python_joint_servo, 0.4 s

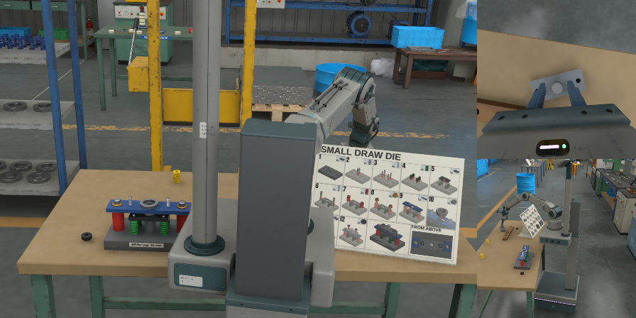R joints 26 70 13 58 4 39 -50, 757 -204 70, 31 14 -94, 40 -92 0, 43. Torso joints 615. Base. Camera -1068 -55 809, 92 13 -37, 15 -99 3
arm.servo_j([0.462, 1.223, 0.224, 1.013, 0.065, 0.676, -0.866])
arm.gripper.move(0.043)
torso.move(0.615)
base.move(0.000, 0.000, 0.000)

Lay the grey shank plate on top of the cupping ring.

arm.servo_j([0.459, 1.278, 0.225, 0.981, 0.062, 0.653, -0.874])
